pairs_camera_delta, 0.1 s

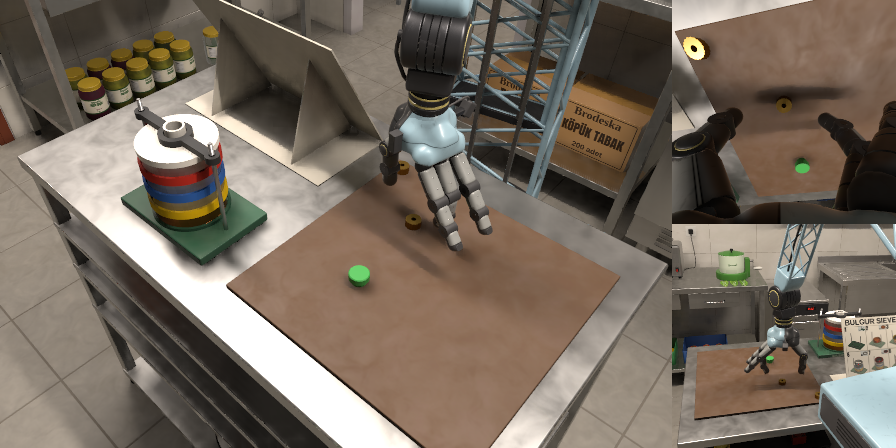R 134 -46 971, 0 72 70, 57 57 -59, 104, tips 0 -69 176, 30 125 157, 0 58 178, -30 124 158. Base. Camera 718, -1 -72 -69

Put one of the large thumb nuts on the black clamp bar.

position x=+0 y=+3 z=+2 rotation rx=+0.0 ry=-1.4 rz=-1.4 grip=-19 thumb thumb_x=+0 thumb_y=+9 thumb_z=+0 index index_x=+0 index_y=+0 index_z=+0 middle middle_x=+0 middle_y=-12 middle_z=+1 ring ring_x=+0 ring_y=+1 ring_z=+0
